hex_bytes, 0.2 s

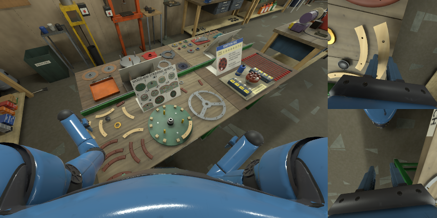R 437 745 177, 1 100 1, -65 0 76, 40. L -563 773 317, 0 100 0, -86 0 -51, 26. Base. Camera 848, 0 83 55, 100 0 0

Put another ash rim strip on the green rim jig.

8008008008008008009278CB6B770B800800800FF0800800800
